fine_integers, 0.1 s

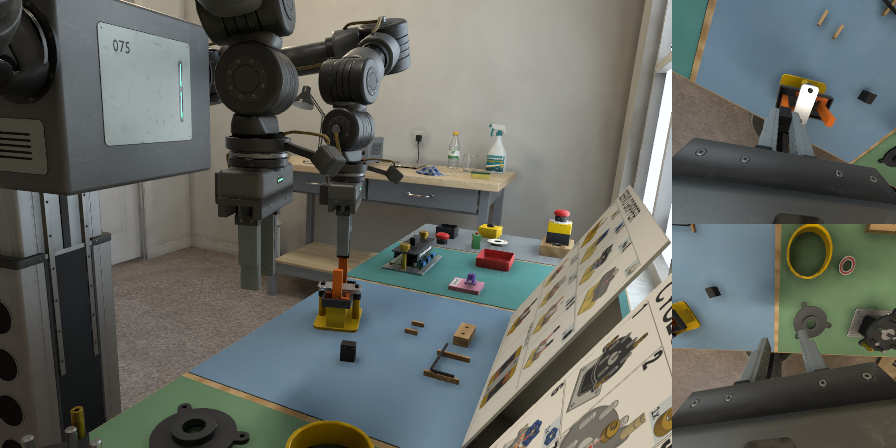R 420 -198 180, 0 0 -100, 11 -99 0, 40. L 424 135 124, 0 0 -100, 16 -99 0, 15. Base. Camera 654 -676 361, -28 93 -23, 95 30 4
41954,-19771,18024,-31351,-1674,-46,3957,42424,13496,12436,-31277,-2570,16,1529,0,0,0

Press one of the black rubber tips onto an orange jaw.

41954,-19773,18023,-31351,-1674,-46,4010,42441,13492,12222,-31278,-2565,17,50,7,-1,-2
